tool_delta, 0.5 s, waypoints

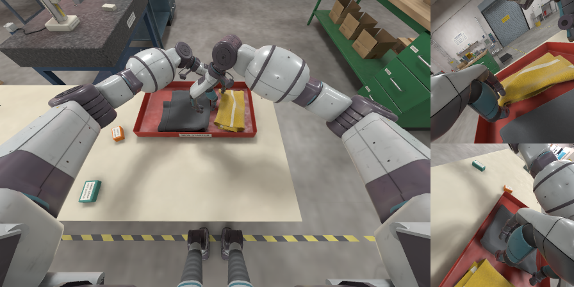R -41 504 449, 15 99 1, -99 15 0, 31, tips 21 32 153, 30 83 155, 6 83 155. L 15 576 642, 27 96 -1, -96 27 1, 31, tips 21 -32 154, 30 -83 155, 6 -83 155. Base. Head 0 62. Camera 632, 0 88 47, 100 0 0

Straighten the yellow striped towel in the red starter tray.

R500500500500500500501t500499500i500500500m500501500 L504523417480499500501t500500500i500500500m500500500 B500500500 E499500
